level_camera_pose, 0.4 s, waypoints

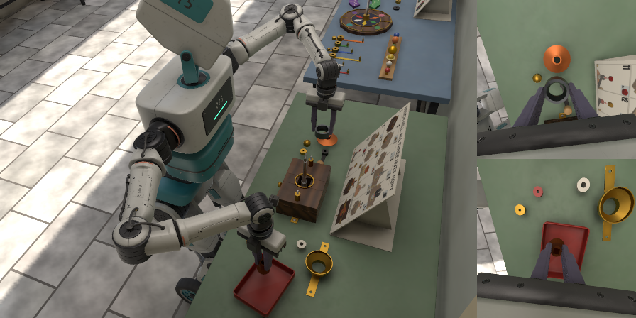R -14 1015 583, 0 100 0, 80 0 -60, 22. L 236 985 1116, 0 100 0, 92 0 -39, 54. Base. Camera 1093, -6 71 71, 100 8 0
R497754396500600500580500440022 L559746529500600500592500461054 B500500500

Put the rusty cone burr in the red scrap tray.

R497756396500600500580500440012 L559746529500600500592500461043
